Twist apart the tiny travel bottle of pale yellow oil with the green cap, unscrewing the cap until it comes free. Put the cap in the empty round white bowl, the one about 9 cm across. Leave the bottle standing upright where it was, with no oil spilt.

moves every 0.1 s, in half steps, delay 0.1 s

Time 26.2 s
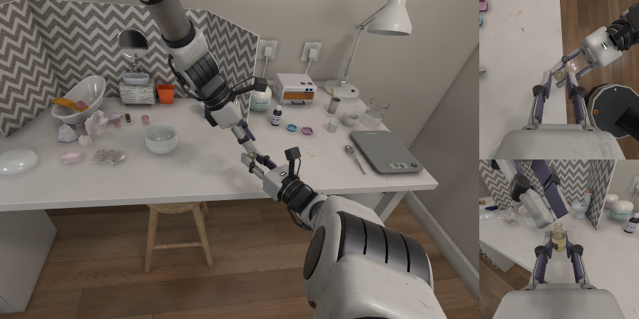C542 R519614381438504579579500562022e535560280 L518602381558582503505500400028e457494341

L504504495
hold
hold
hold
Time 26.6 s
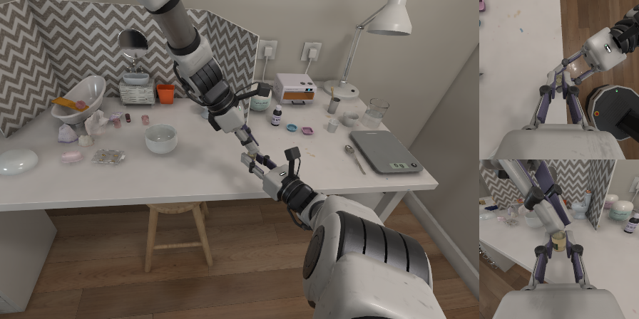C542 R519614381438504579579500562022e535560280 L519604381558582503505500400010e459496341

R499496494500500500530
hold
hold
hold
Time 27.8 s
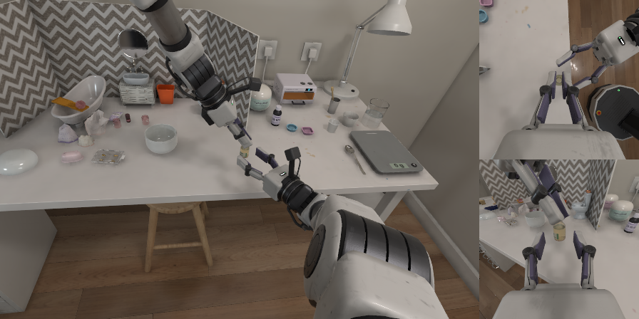C542 R519614381438504579579500562052e535560280 L513604388558581504507500400010e453497345

L421502559500480504500
L416502555500478504500
L415502553500478504500
L414502551502478503500
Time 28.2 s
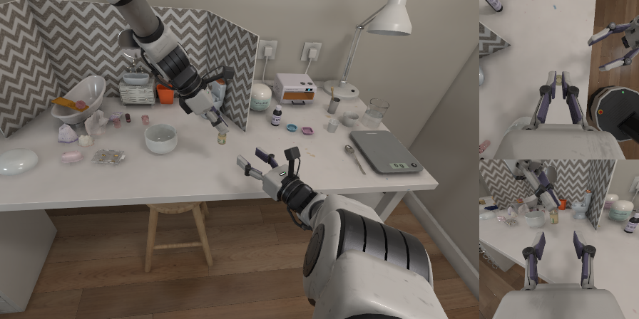C542 R519614381438504579579500562052e535560280 L497605402556582511521499402010e440499352

L413502550501478502500
L413502550501478502500
L413504550501478502500
L413504550501478502500
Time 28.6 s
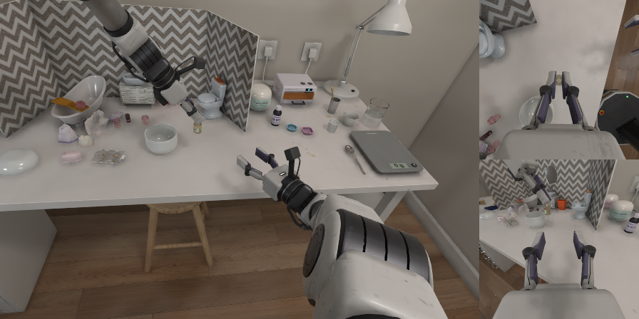C542 R519614381438504579579500562052e536560280 L479606413552583520536499407010e426500356

L413504550501478502500
L413504550501478502500
L411504551501478502500
L411504551503478501500
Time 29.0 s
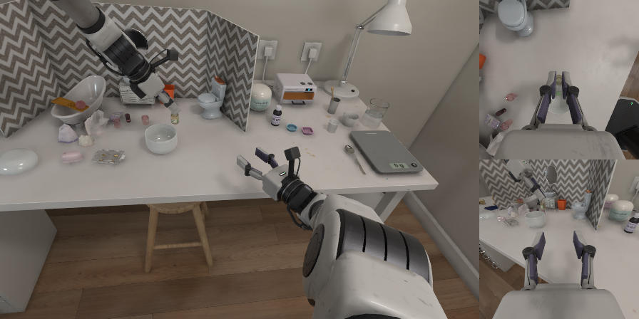C542 R519614381438504579579500562052e536560280 L461607425548583528550500413010e413503359

L413504552503478501500
L413504552502478499500
L414504551502478499500
L414508551503478498500
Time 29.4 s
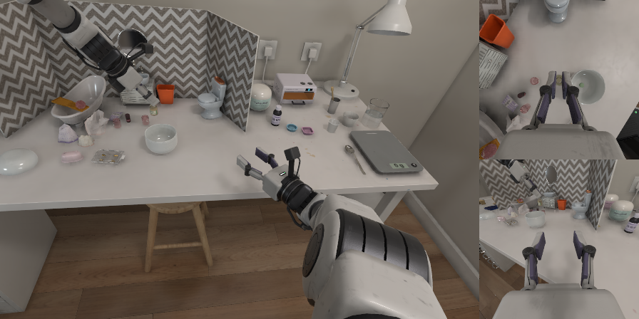C542 R519614381438504579579500562052e536560280 L442609436544583535563500422010e403509361

L421520547504478500500
L434542537503480498500
L454556525503484498500
L478558511
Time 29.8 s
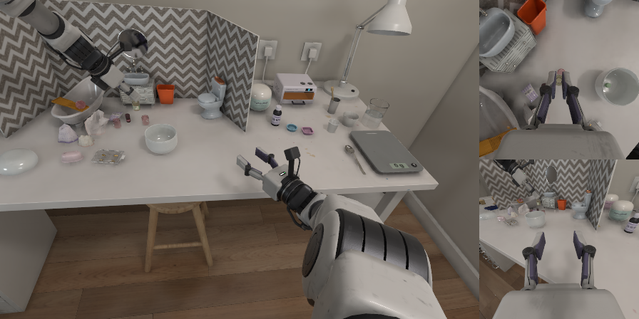C542 R519613381438504579579500562052e536560280 L425614446540582542573499432010e398519362

L497548499
L504536495
L504522495
L502508496
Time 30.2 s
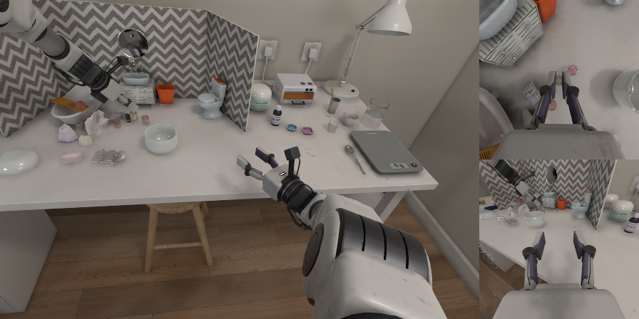C542 R519614381438504579579500562052e536560280 L422626448538581544576500435010e401529363

hold
hold
hold
hold
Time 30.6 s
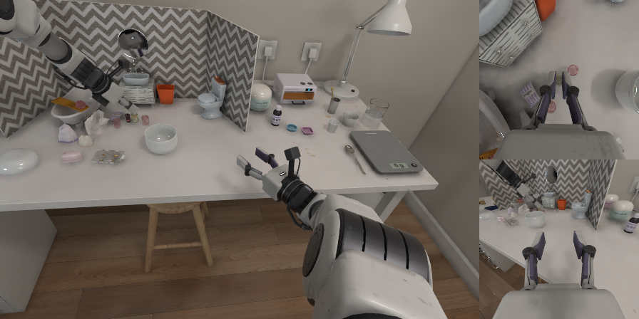C542 R519614381438504579579500562052e536560280 L423627448539581544576500435010e402531363

hold
L501496495
hold
hold
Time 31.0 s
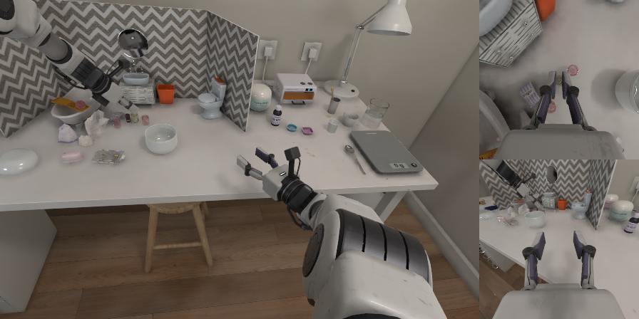C542 R519614381438504579579500562052e536560280 L423627448539581544576500435010e402531363

hold
L500500496
L500504496
L501508495
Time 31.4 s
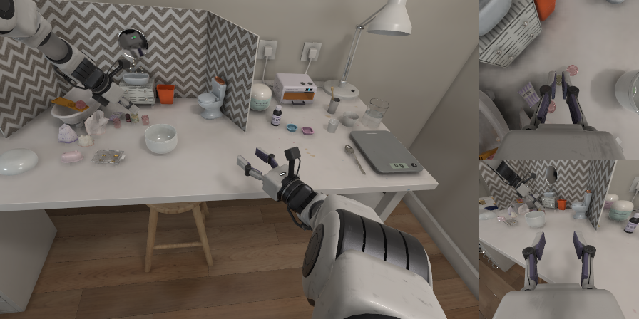C542 R519614381438504579579500562052e536560280 L423627448539581544576500435010e402531363

L501508495501500502517
L501504497
L501494497500500500500
hold
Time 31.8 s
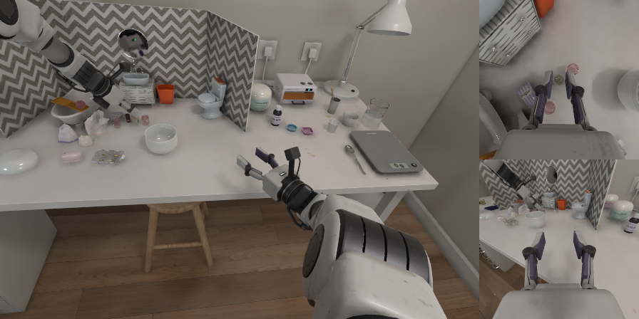C542 R519613381438504579579500562052e536560280 L423629448538581544576500435027e403533363

hold
hold
hold
hold
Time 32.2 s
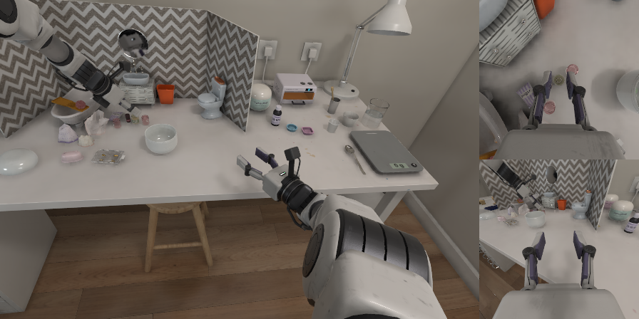C542 R519613381438504579579500562052e536560280 L423628448538581544576500435027e402532363

L498484492
L495468487500500500512
L490446483
L487432482500500500540
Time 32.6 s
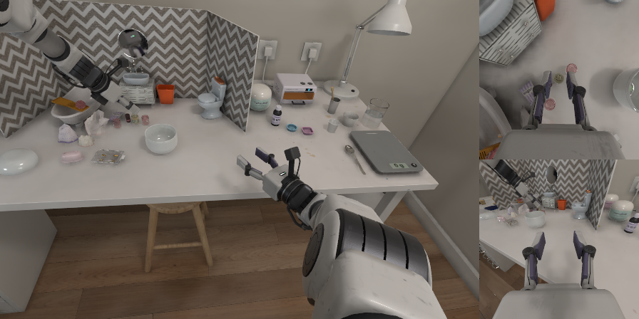C542 R519614381438504579579500562052e536560280 L422625447538581544576500435033e401528363

L486422480500500500530
L488424479500500500524
L490438483
L492456486
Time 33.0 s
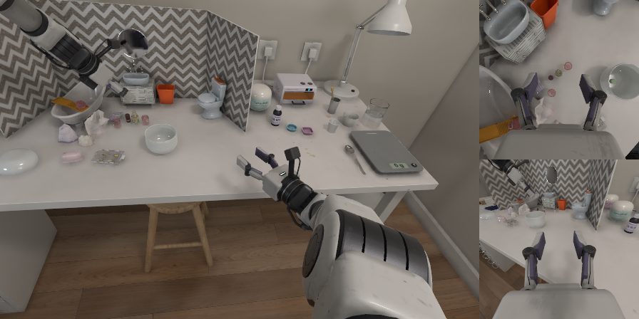C542 R519613381438504579579500562052e536560280 L419609444538581545576500435075e391514360

L496476493
hold
hold
hold
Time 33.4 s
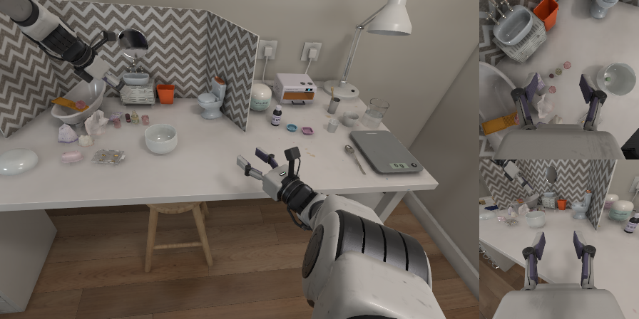C542 R519614381438504579579500562052e536560280 L419606443538581545576500435075e387509359

hold
hold
L500496496
hold
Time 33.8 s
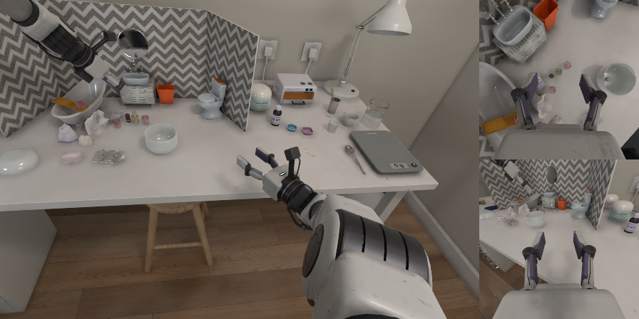C542 R519613381438504579579500562052e536560280 L419606443538581544576500435075e387509359

hold
hold
hold
hold
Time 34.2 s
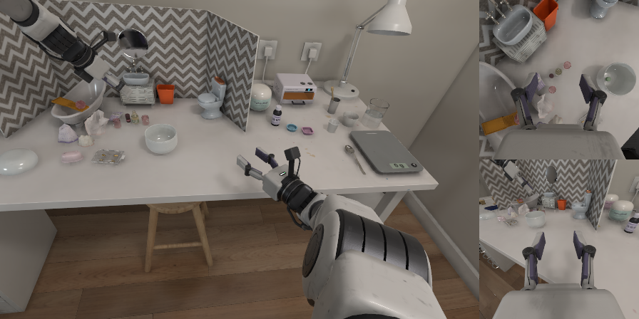C542 R519614381438504579579500562052e536560280 L419606443538581544576500435075e387509359

done
